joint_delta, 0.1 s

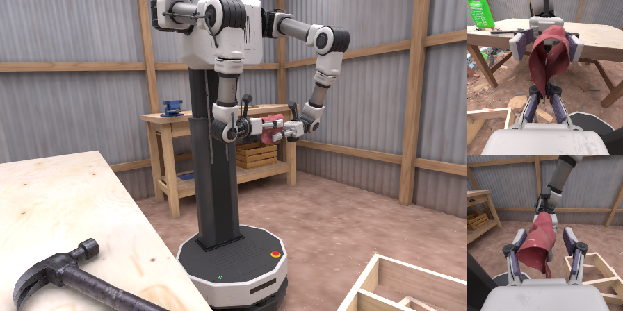R joints 81 -6 94 -94 88 166, 353 9 924, -17 98 -1, 98 17 0, 66. L joints 74 -3 100 106 -88 -26, 351 17 871, 17 -98 -14, -98 -17 0, 2. Torso joints 817. Camera 1146 -615 1035, -84 49 -22, 51 86 -6

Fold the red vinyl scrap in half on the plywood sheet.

R503488505512502498500 L500500500501500500499
